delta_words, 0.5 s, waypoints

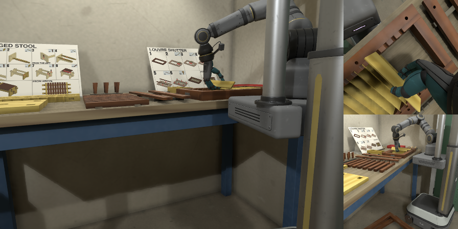R 212 36 1009, 73 59 34, -56 81 -19, 28, tips 13 19 105, 18 59 105, 4 60 105. Base. Camera 893, 0 17 99, 100 2 0

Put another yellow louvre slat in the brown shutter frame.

R left 1 down 4 tipaway 1 tipleft 1 close 15t502510498i500494499m500496499
